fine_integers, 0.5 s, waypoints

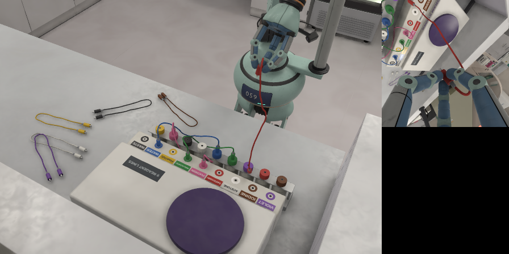R 613 166 499, 66 -9 -75, 75 11 65, 9, tips 0 -13 146, 12 3 149, -12 3 149. Base. Camera 1360 392 1027, -62 -35 -70, -50 86 1
61338,16567,49936,16962,18204,5430,940,0,-1317,14648,1239,327,14886,-1169,320,14895,0,0,0

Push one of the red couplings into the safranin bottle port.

61484,16762,54753,16729,17548,6567,32,0,-1309,14648,-135,148,14303,144,161,14328,-22,22,-3
